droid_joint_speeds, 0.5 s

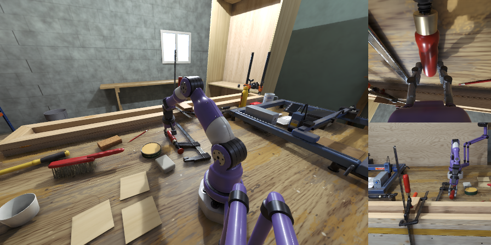R joints 39 43 85 12 33 0, 322 -321 29, 13 -33 -93, 75 65 -13, 33. Camera 28 312 438, 27 -86 -43, -95 -30 0

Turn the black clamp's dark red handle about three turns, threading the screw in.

[-0.62, 0.68, -0.76, 1.50, 0.09, -0.72, 0.72]
